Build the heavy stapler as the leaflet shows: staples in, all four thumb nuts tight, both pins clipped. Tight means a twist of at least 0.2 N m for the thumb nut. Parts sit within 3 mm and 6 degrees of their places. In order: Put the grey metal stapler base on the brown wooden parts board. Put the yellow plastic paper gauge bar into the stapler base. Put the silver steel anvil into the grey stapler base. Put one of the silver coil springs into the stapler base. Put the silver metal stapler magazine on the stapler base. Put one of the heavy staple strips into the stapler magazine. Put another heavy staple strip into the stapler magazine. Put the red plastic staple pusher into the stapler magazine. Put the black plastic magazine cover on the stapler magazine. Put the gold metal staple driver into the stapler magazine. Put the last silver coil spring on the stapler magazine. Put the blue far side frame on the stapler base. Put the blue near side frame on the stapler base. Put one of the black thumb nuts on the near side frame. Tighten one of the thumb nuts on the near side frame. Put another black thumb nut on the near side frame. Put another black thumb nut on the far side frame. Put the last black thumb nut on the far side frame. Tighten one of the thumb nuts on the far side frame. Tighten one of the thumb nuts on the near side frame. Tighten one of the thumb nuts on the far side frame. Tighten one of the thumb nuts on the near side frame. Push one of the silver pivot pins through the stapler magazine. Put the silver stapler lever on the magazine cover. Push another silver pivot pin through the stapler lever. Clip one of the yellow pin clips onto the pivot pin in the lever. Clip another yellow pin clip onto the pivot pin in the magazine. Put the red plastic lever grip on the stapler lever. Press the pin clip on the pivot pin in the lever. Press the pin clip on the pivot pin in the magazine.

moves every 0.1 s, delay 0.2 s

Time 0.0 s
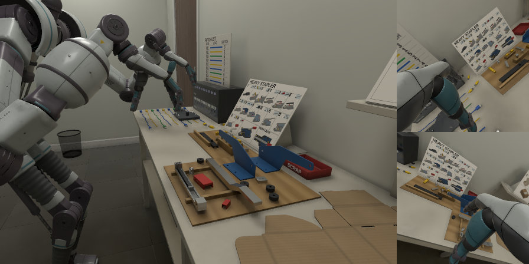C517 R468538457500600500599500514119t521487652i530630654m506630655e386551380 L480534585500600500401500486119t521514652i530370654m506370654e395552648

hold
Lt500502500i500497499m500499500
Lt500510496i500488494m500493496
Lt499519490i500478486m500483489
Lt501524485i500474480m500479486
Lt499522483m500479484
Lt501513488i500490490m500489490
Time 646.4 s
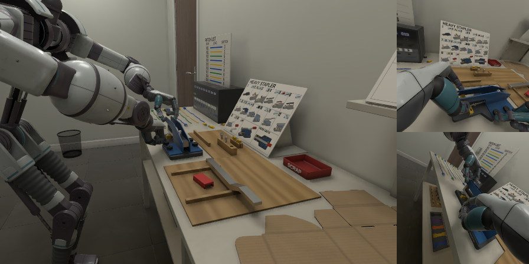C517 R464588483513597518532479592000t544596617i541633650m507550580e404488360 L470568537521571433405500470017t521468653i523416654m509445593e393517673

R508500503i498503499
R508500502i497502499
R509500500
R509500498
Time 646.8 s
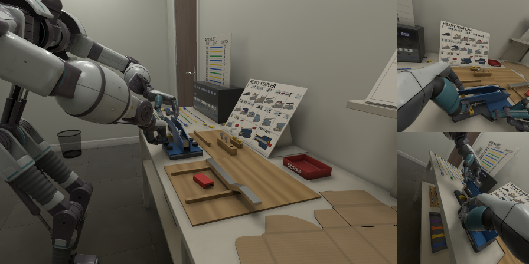C517 R466588485513597518531479593000t544596617i542636650m507550580e406489361 L470568537521571433405500470017t521468653i523416654m509445593e393517673

R508500497i499499501
R506500496i499498501
R506500495i499497501
R505501494
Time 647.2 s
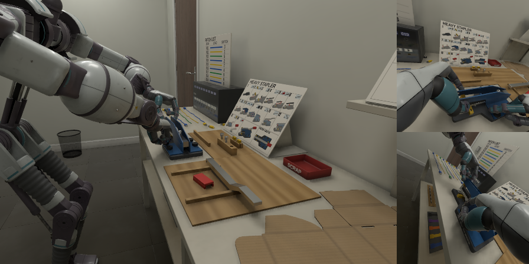C517 R469588485513597518532479592000t544596617i539639648m507550580e408488362 L470568537521571433405500470017t521468653i523416654m509445593e393517673

R504501493i500496501
R502501492i500496502
R501500492i501495502
R499500492i501493503
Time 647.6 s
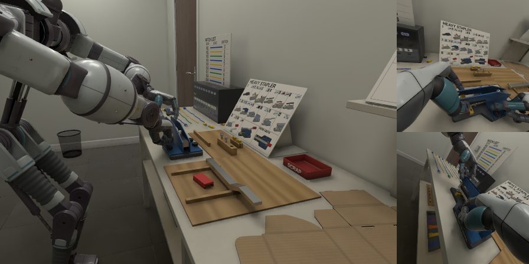C517 R471588483513597518532479592000t544596617i539639648m507550580e408488362 L470568537521571433405500470017t521468653i523416654m509445593e393517673

R498500492
R497501492i501491503
R496501492i501490504
R494501492i502489504
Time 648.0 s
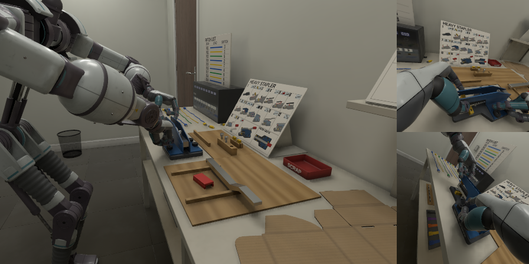C517 R472588480514597518533479592000t544596617i539641648m507550580e406487361 L470568538521571433405500470017t521468653i523416654m509445593e393517673

R494500494
R493500496
R493500498i501501499
R493500498i500503499
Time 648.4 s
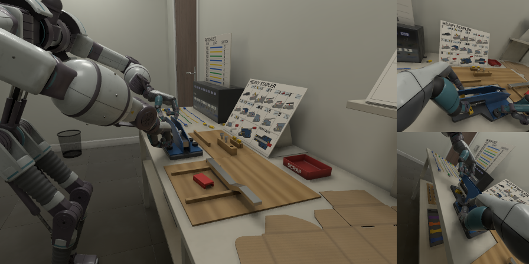C517 R470588476514597518533479592000t544596617i539631652m507550580e402487359 L470568537521571433405500470017t521468653i523416654m509445593e393517673

R492500498i500505498
R491499500i500506498
R491499502i500505498
R491500504
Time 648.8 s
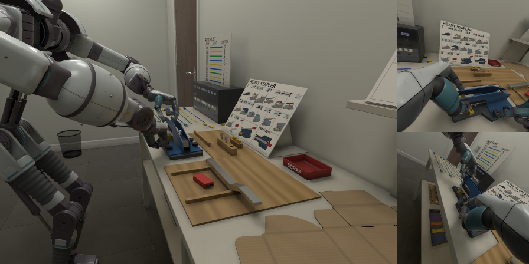C517 R467589475514597518532479592000t544596617i540632651m507550580e400486358 L470568537521571433405500470017t521468653i523416654m509445593e393517673

R492500505
R492500507i501504499
R493500507e503499501
R495500506i502506498
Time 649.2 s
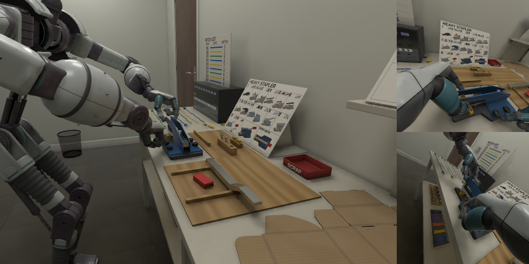C517 R464588476514597518532479592000t544596617i539634650m507550580e398487357 L470568537521571433405500470017t521468653i523416654m509445593e393517673

Ri501500500
Ri500498500
hold
hold
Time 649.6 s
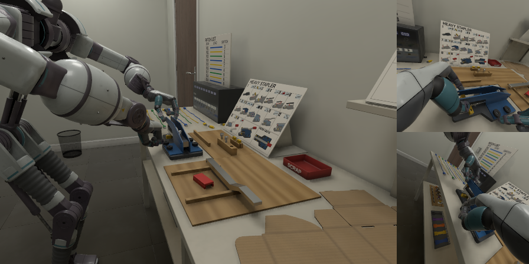C517 R462588479514597518532479592000t544596617i541638649m507550580e399486358 L470568537521571433405500470017t521468653i523416654m509445593e393517673

hold
R500500500
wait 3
R499498499
R498494499
R497488499
R496484501499499500500
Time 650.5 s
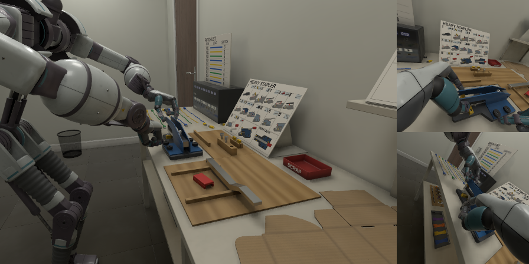C517 R462588478513598518532479592000t544596617i540636649m507550580e399486358 L470568537521571433405500470017t521468653i523416654m509445593e393517673

R495480502496495499500
R495479504492490498500
R496478505491488498500
R497481506491489499500
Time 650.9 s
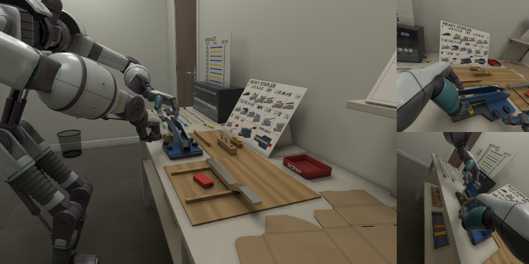C517 R460582478514598516530481593000t544596617i540636649m507550580e396485356 L470568537521571433405500470017t521468653i523416654m509445593e393517673

R498486504494492499500
R498491502496495499500
R499495500498497500500
hold
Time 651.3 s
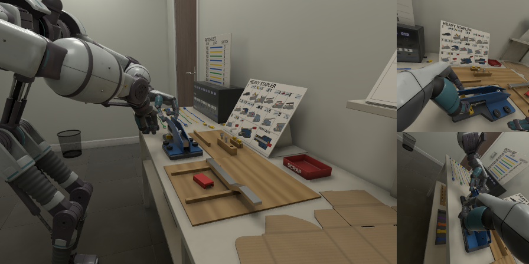C517 R459574480515599507515491598000t544596617i540636649m507550580e399483357 L470568537521571433405500470017t521468653i523416654m509445593e393517673

hold
hold
Rt500498503i499500501
Rt498481519i494499502m501501502
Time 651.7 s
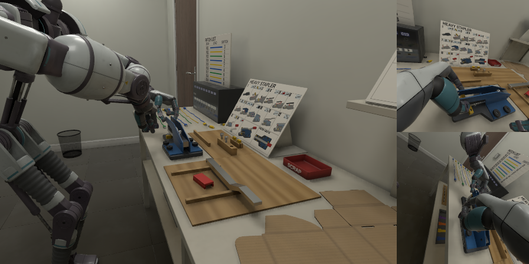C517 R459573480515599505512493599000t544596617i540636649m507550580e400482358 L470568537521571433405500470017t521468653i523416654m509445593e393517673

Rt491443537i489496503m501502506
Rt485410534i488494503m501503509
Rt482418519i488494502m501501507
Rt484440500i491496501m500502506
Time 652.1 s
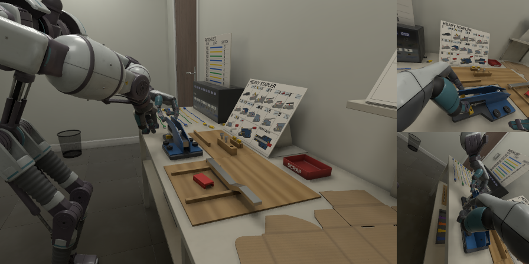C517 R459573480515599505512493599000t542578636i535635651m508550582e400482358 L470568537521571433405500470017t521468653i523416654m509445593e393517673

Rt491470494m500502504
Rt495486496
hold
R500500501500499500500t499505501i500497501
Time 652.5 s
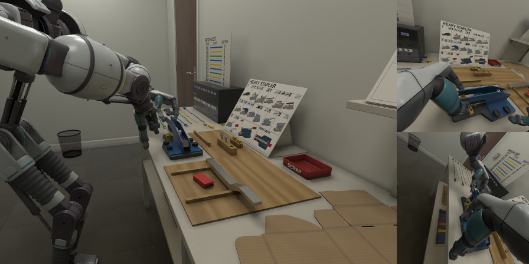C517 R459573480515599505512493599079t523492654i522630653m508553591e400482358 L470568537521571433405500470017t521468653i523416654m509445593e393517673

R501500502500497499500t500510501i500494502
R501499505500494499500t500513501i500491502
R502498508500489498500t500512500i500489501e514496506
R503497511499485498500t500511500i500489500
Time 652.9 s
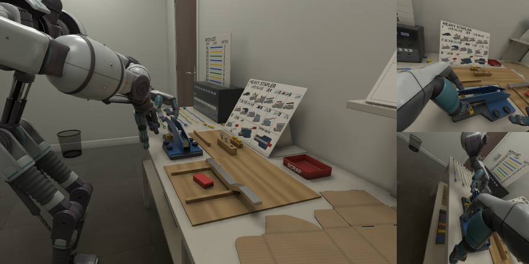C517 R459573480515599506511493599078t521492653i521627654m508554592e400482358 L470568537521571433405500470017t521468653i523416654m509445593e393517673

R504497512499483497500t500511500i500490499
R503497512499483498500t500511500i500491500
R503498511500483498500t500512500i500490500
R502497512500483498500t500511500i500490500
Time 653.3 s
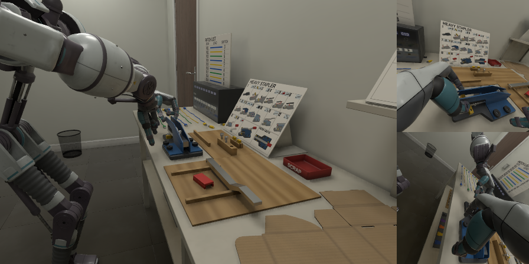C517 R460572484517598508492493599056t522506653i522612655m508554592e407481361 L470568537521571433405500470017t521468653i523416654m509445593e393517673

R503498512500483497500t500510500i500489500
R503498512499483497500t500509500i500489500
R504497512499483498500t500508500i501489500
R504496512499483498500t500508500i501489500
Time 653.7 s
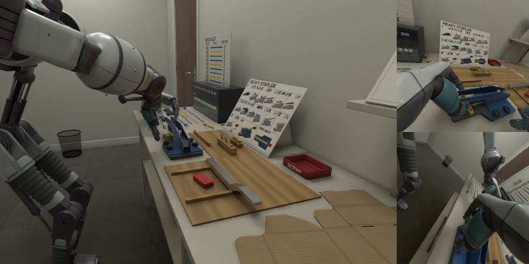C517 R461571489518598512468494595037t522520653i522600655m508554592e415482365 L470568537521571433405500470017t521468653i523416654m509445593e393517673

R503497512499483497500t500504499i500494499
R503498512499483497500t500498500i500499500e521498516
R504499512500483498500t500499500i500499500
R506501511500485498500
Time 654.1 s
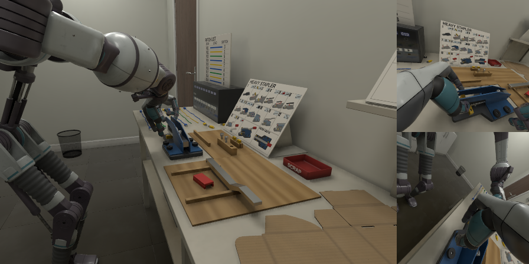C517 R463570494519597515446497584022t521529653i522588655m509554592e423483370 L470568537521571433405500470017t521468653i523416654m509445593e393517673

R507509508499490499500t501512498i502489498m500500498
R509511506499495499500t500501500i500499500m500500501
R509514504t500501500i500499500
R508514503t500507499i500493499m500500499
